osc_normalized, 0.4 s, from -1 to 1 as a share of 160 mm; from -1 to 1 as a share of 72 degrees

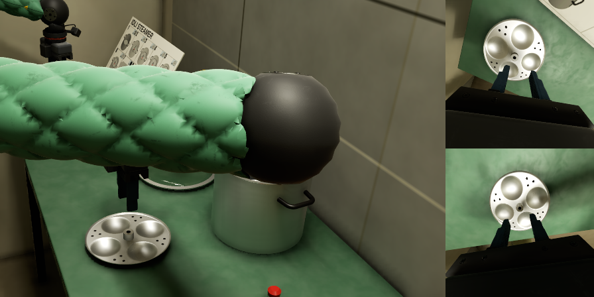R 487 -118 892, 0 0 -100, 0 -100 0, 42. L 517 610 891, -1 0 -100, 29 -96 0, 42. Base. Camera 190 -975 1485, 46 76 -46, 88 -48 7

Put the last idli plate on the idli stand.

[-0.001, 0.000, -0.257, 0.000, 0.000, 0.000, 0.24, -0.007, 0.086, -0.260, -0.001, -0.002, 0.014, 0.24, 0.000, 0.000, 0.000]
